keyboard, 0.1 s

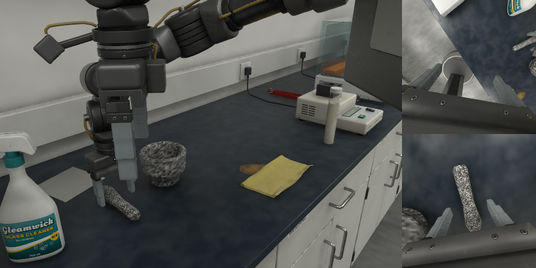R -215 453 692, 0 100 0, -70 0 -71, 74. L -90 187 396, 0 100 0, -4 0 100, 110. Camera 1293, -1 39 92, 100 1 0

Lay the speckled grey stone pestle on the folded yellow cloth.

R> f6
